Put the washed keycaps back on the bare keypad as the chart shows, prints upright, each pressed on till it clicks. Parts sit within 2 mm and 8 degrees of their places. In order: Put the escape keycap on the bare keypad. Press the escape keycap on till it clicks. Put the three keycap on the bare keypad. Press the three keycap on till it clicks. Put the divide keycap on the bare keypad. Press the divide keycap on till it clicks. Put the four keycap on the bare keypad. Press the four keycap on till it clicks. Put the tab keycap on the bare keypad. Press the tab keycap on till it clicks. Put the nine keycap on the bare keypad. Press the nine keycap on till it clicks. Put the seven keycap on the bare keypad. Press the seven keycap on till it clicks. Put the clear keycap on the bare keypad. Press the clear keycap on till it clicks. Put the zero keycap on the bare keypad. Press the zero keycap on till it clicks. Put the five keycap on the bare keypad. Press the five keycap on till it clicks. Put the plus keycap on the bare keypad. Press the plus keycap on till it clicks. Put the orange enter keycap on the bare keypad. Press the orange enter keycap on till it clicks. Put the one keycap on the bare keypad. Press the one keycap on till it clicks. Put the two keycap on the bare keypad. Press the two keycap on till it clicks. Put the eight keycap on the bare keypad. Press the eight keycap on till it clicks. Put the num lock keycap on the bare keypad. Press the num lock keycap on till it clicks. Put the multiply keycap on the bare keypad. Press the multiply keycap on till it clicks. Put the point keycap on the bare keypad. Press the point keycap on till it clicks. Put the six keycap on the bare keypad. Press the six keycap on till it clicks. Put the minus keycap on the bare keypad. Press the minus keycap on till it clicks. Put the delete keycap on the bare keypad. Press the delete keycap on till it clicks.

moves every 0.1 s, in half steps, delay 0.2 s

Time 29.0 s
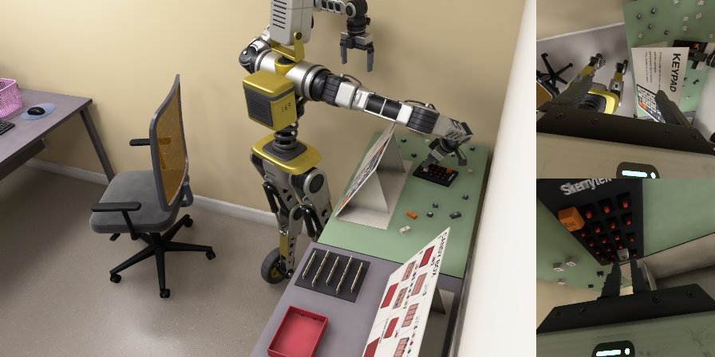C538 R624787621458584535436500423018e601700565 L564695660500600500567500426110e521648718

R500502500
R500516500
R499528502
R499522502
hold
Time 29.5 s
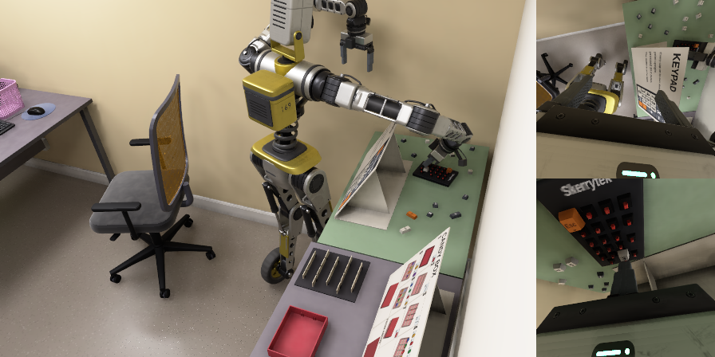C538 R624788621458584535436500423000e601701565 L564695660500600500567500426110e521648718

R500514500
hold
R499510502498500499530
R499488512498502499500
